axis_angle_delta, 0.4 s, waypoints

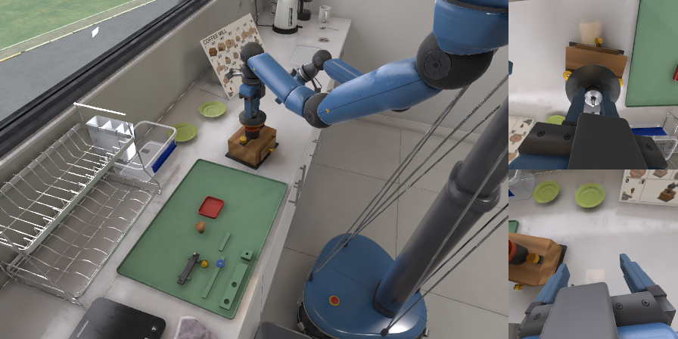R 621 -206 1002, 61 24 -75, 36 -93 0, 94. L 620 21 1046, 0 0 -100, 3 100 0, 30. Base. Camera 91 845 1737, 37 -59 -71, -84 -54 1

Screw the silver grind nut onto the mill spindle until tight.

right position: 0.0 0.0 0.0
left position: 0.0 0.0 0.0; rotation: -0.07 0.08 -0.99 0.1; gripper: 4.3
